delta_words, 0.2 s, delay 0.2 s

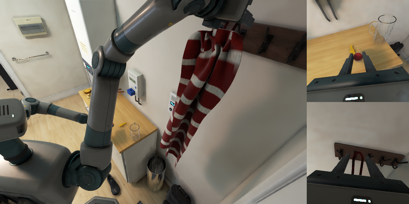R 263 76 496, 75 28 60, 63 -3 -77, 64. L -349 985 851, 67 65 37, 49 0 -87, 36. Camera 1099, 2 64 77, 100 -3 0

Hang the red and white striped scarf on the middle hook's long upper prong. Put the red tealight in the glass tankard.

R right 55 down 4 near 52 tipaway 0 close 10 L right 0 close 8
